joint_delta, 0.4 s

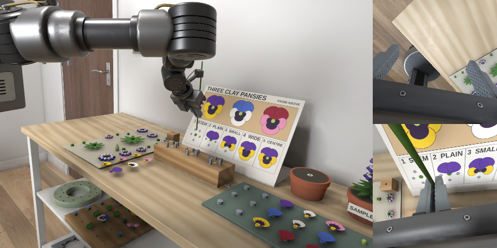R joints 112 77 -121 117 -45 -36 -49, 555 -512 182, 71 -17 -68, -23 -97 0, 4. L joints 126 18 -121 82 -77 36 168, 582 214 316, 0 0 -100, 34 -94 0, 110. Torso joints 705. Base. Camera -349 -842 399, 89 37 -26, 40 -92 6

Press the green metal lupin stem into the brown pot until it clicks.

R524611551413474578384497 B500500500
